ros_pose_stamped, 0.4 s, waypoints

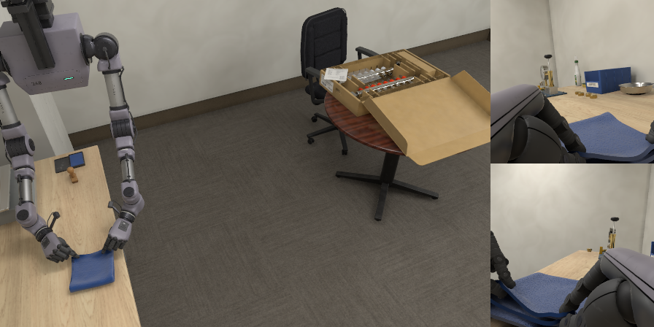R 550 -48 32, 31 65 -70, 89 7 45, 0, tips 13 40 125, 21 53 126, 5 45 63, -12 43 56, -28 40 50. L 566 69 41, 33 -62 -72, -89 6 -46, 0, tips 14 -37 125, 21 -49 125, 5 -45 62, -12 -43 56, -28 -40 50. Base. Camera 1688 397 1322, -74 17 -65, 25 97 -4
right_pose: {position: {x: 0.5497, y: -0.0483, z: 0.0319}, orientation: {x: -0.567, y: -0.726, z: -0.379, w: 0.084}}
right_gripper: {position: 0.0000}
right_thumb: {thumb_x: 0.0134, thumb_y: 0.0396, thumb_z: 0.1251}
right_index: {index_x: 0.0209, index_y: 0.0533, index_z: 0.1265}
right_middle: {middle_x: 0.0050, middle_y: 0.0447, middle_z: 0.0627}
right_ring: {ring_x: -0.0118, ring_y: 0.0426, ring_z: 0.0556}
right_little: {little_x: -0.0277, little_y: 0.0400, little_z: 0.0505}
left_pose: {position: {x: 0.5655, y: 0.0687, z: 0.0407}, orientation: {x: 0.578, y: -0.724, z: 0.371, w: 0.068}}
left_gripper: {position: 0.0000}
left_thumb: {thumb_x: 0.0137, thumb_y: -0.0367, thumb_z: 0.1255}
left_index: {index_x: 0.0206, index_y: -0.0490, index_z: 0.1251}
left_middle: {middle_x: 0.0050, middle_y: -0.0449, middle_z: 0.0624}
left_ring: {ring_x: -0.0118, ring_y: -0.0432, ring_z: 0.0558}
left_little: {little_x: -0.0277, little_y: -0.0401, little_z: 0.0505}
base: {forward: 0.0000, left: 0.0000, turn_left: 0.000}

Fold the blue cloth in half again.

right_pose: {position: {x: 0.5497, y: -0.0487, z: 0.0333}, orientation: {x: -0.566, y: -0.728, z: -0.377, w: 0.085}}
right_thumb: {thumb_x: 0.0159, thumb_y: 0.0446, thumb_z: 0.1226}
right_index: {index_x: 0.0204, index_y: 0.0483, index_z: 0.1235}
right_middle: {middle_x: 0.0050, middle_y: 0.0442, middle_z: 0.0657}
right_ring: {ring_x: -0.0118, ring_y: 0.0421, ring_z: 0.0586}
right_little: {little_x: -0.0277, little_y: 0.0395, little_z: 0.0530}
left_pose: {position: {x: 0.5650, y: 0.0681, z: 0.0426}, orientation: {x: 0.577, y: -0.724, z: 0.371, w: 0.068}}
left_thumb: {thumb_x: 0.0157, thumb_y: -0.0437, thumb_z: 0.1225}
left_index: {index_x: 0.0206, index_y: -0.0470, index_z: 0.1231}
left_middle: {middle_x: 0.0050, middle_y: -0.0444, middle_z: 0.0654}
left_ring: {ring_x: -0.0118, ring_y: -0.0417, ring_z: 0.0583}
left_little: {little_x: -0.0277, little_y: -0.0396, little_z: 0.0530}
